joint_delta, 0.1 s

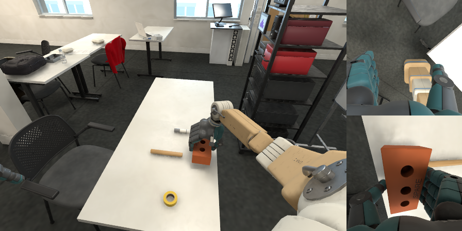R joints 22 45 57 -130 73 118, 551 -584 86, 25 5 -97, 69 69 21, 88, tips 0 -59 180, 43 55 184, 14 55 184, -14 55 184, -43 55 184. L joints 54 16 64 18 -117 100, 653 241 289, 0 0 -100, 0 -100 0, 156, tips 0 97 180, 43 -93 183, 14 -93 183, -14 -93 183, -43 -93 183. Torso joints 593. Head -36 36. Camera 94 -55 777, 65 -47 -59, -59 -81 0

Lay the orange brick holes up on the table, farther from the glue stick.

R501499500507493499485t500531495i500485499m500485499r500485499l500485499 L500500500500500500500 E501500
